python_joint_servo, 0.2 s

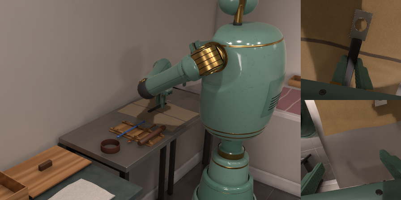R joints 69 49 -83 131 106 -112 28, 325 -177 982, 0 0 -100, 100 0 0, 110. L joints 58 9 -75 87 94 -117 21, 416 -2 906, -1 1 -100, -100 1 1, 17. Torso joints 405. Base. Camera -624 1520 1728, 54 -74 -40, -80 -60 3
right.servo_j([1.208, 0.849, -1.451, 2.292, 1.855, -1.956, 0.487])
right.gripper.move(0.110)
left.servo_j([1.017, 0.160, -1.316, 1.519, 1.636, -2.049, 0.359])
left.gripper.move(0.017)
torso.move(0.405)
base.move(0.000, 0.000, 0.000)

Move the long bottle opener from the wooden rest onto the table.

right.servo_j([1.206, 0.850, -1.450, 2.292, 1.853, -1.954, 0.484])
left.servo_j([0.964, 0.141, -1.320, 1.465, 1.538, -1.978, 0.292])
left.gripper.move(0.009)
